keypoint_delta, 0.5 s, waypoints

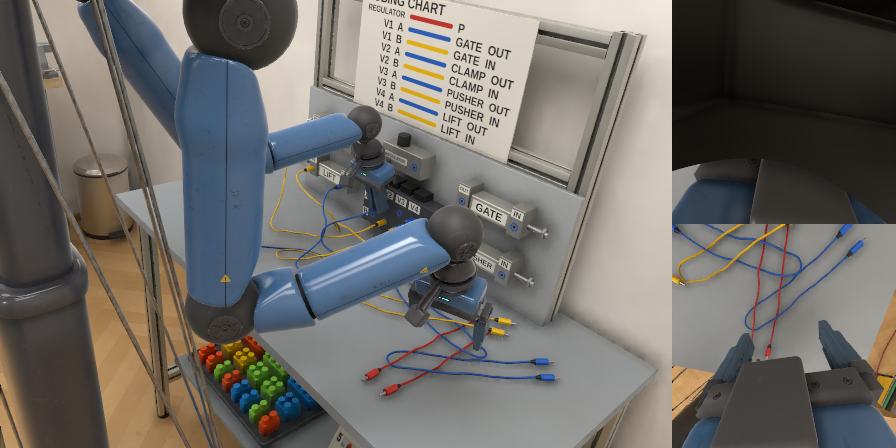R 225 572 733, 17 94 30, 86 0 -50, 94. L 146 590 1196, 26 94 21, 64 0 -77, 11. Base. Camera 702, 4 48 88, 100 -8 0

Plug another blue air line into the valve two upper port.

R501500501499500500499501500 L511500509493500509507500492 B500500500
